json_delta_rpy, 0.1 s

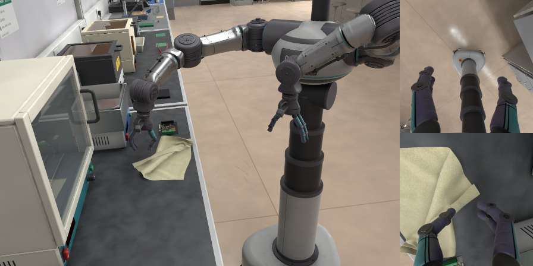R 456 -320 57, 16 -6 -98, 60 -79 15, 30, tips 0 -21 96, 8 20 97, -8 20 97. L 271 52 127, 0 0 -100, 0 -100 0, 83, tips 0 50 96, 8 -49 97, -8 -49 97. Camera 1039 396 569, -68 -57 -47, -62 78 -6

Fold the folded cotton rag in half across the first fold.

{"right": {"position": {"x": -0.7, "y": -0.4, "z": -0.6}, "rotation": {"roll": 1.7, "pitch": 0.0, "yaw": -10.3}}}
